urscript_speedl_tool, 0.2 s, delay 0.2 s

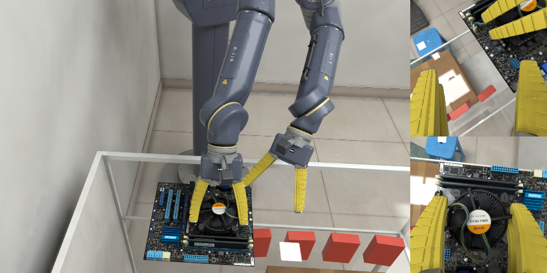R 43 708 467, -3 85 -53, -100 0 6, 89. L 170 706 526, -37 75 -55, -86 -4 51, 110. Camera 747, 1 69 72, 100 -2 0

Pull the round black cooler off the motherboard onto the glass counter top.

speedl(in_tool([0.000, 0.001, 0.000, 0.00, 0.00, 0.00]), a=5) # right
rq_move(70) # right
speedl(in_tool([0.001, 0.001, 0.000, 0.00, 0.00, 0.00]), a=5) # left
rq_move(0) # left
